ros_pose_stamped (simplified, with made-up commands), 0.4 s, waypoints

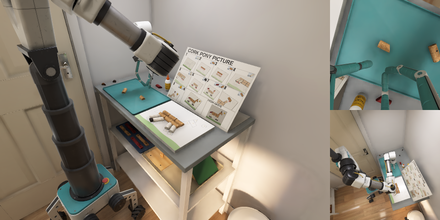R 459 -59 74, -1 0 -100, 28 96 -1, 21, tips 0 -38 199, 6 3 200, -6 4 200. Base. Camera -180 -805 532, 61 57 -55, 68 -73 0
pose: {position: {x: 0.4589, y: -0.0594, z: 0.0736}, orientation: {x: -0.142, y: -0.990, z: 0.003, w: 0.003}}
gripper: {position: 0.0214}
thumb: {thumb_x: 0.0000, thumb_y: -0.0377, thumb_z: 0.1993}
index: {index_x: 0.0057, index_y: 0.0034, index_z: 0.1996}
middle: {middle_x: -0.0059, middle_y: 0.0037, middle_z: 0.1998}
base: {forward: 0.0000, left: 0.0000, turn_left: 0.000}

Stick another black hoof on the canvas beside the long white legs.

pose: {position: {x: 0.5346, y: 0.0116, z: 0.0635}, orientation: {x: 0.280, y: -0.960, z: -0.001, w: 0.001}}
gripper: {position: 0.0204}
thumb: {thumb_x: 0.0000, thumb_y: -0.0374, thumb_z: 0.1993}
index: {index_x: 0.0051, index_y: 0.0034, index_z: 0.1996}
middle: {middle_x: -0.0052, middle_y: 0.0032, middle_z: 0.1996}
